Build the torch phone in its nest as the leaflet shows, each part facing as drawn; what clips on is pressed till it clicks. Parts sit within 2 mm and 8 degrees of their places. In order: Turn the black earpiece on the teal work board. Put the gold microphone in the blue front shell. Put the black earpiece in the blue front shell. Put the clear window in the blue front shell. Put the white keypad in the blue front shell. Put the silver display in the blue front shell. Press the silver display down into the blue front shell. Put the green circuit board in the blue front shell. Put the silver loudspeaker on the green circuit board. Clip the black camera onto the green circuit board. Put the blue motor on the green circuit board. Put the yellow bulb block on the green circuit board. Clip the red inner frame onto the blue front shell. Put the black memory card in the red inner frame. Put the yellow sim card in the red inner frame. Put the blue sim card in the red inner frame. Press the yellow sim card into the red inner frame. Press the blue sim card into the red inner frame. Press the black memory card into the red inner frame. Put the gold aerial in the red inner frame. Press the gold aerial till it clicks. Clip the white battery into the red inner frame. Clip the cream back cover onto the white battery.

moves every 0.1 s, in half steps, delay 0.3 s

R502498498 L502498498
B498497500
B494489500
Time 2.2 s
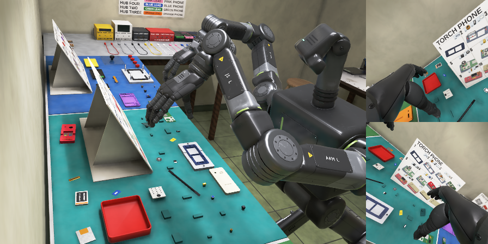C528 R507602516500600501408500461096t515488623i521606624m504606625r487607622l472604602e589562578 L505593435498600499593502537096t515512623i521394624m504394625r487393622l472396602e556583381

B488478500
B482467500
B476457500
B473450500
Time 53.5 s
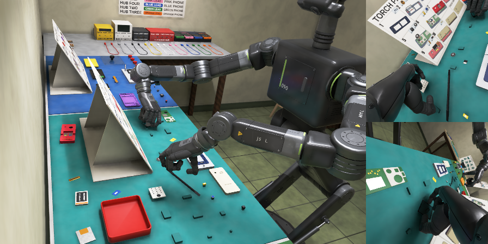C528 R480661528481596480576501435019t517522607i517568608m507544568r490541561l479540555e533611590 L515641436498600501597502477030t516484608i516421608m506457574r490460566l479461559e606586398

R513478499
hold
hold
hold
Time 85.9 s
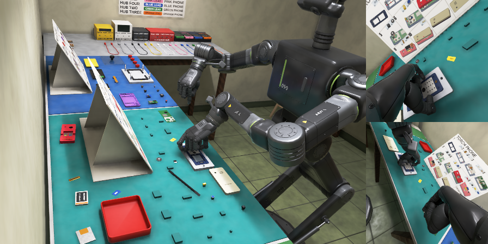C528 R519638550500600500447500415000t521544580i517548625m506543575r490540566l478539560e570611636 L530655490500600498594501535029t517484607i516422607m506457569r490459561l479460555e582601426

L502472501m500500504l500502503
L502464501m500500504r500500502
L502468501r500500502l500500502
L501482498r500500502
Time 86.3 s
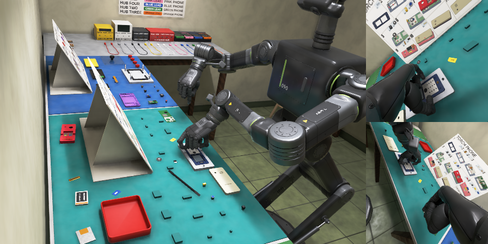C528 R519638550500600500447500415000t521544580i517548625m506543575r490540566l478539560e570611636 L530653490500600498594501535029t516484607i516422607m506457570r490459561l479460556e582600426

Lr500500502l501500502
Lr500500502
hold
L501496492
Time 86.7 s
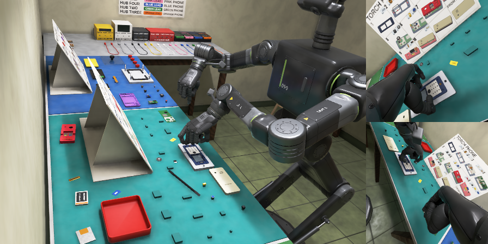C528 R519638550500600500447500415000t521544580i517548625m506543575r490540566l478539560e570611636 L530648490500600498594501535028t516483607i516422607m506457574r490459565l479461559e581597426

L503486462500498500500e515484471
L506474426502496501500e532476446
L509466404501494503500e545474430
L508466401501494503500e550476435
L503472403502494501500e551478442
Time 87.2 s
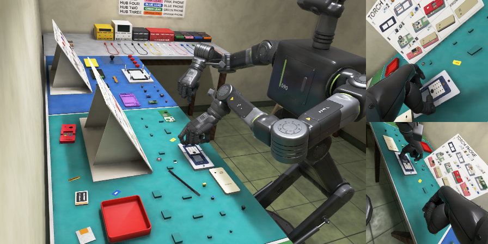C528 R519638551500600500447500416000t521544580i517548625m506543575r490540566l478539560e570611636 L530647488500600498593501536028t516483607i516423607m506457574r490459566l479461560e582596424

L494476404502494501500e551478448
L489484404500496500500
L486488402500496500500
L485492400500496500500
